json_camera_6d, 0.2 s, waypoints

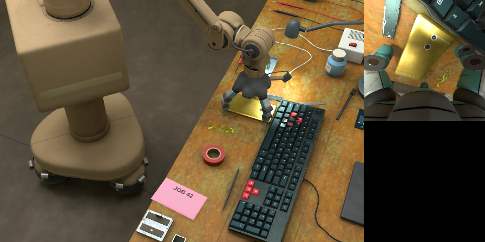R 200 -52 1425, 0 70 72, -40 65 -64, 120, tips 0 -70 120, 61 35 119, -61 35 119. Camera 1080, -2 -66 -75
{"arm": {"position": [0.200, -0.052, 1.425], "rotation": [0.916, 0.289, -0.278, -0.401, 0.655, -0.641], "gripper": 0.120, "thumb": [0.000, -0.070, 0.120], "index": [0.061, 0.035, 0.119], "middle": [-0.061, 0.035, 0.119]}}

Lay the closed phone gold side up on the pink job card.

{"arm": {"position": [0.200, -0.050, 1.424], "rotation": [0.916, 0.289, -0.278, -0.401, 0.655, -0.641], "gripper": 0.120, "thumb": [0.000, -0.071, 0.119], "index": [0.062, 0.036, 0.119], "middle": [-0.062, 0.036, 0.119]}}
